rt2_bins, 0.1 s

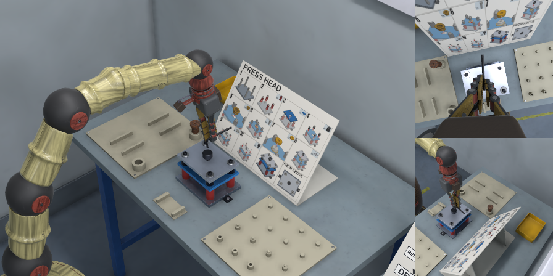R 668 -120 188, 14 -5 -99, -36 -93 -1, 5. Base. Camera -514 -1050 1470, 59 47 -65, 62 -79 -1

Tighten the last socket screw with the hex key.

0 123 125 127 127 126 159 255 128 128 128
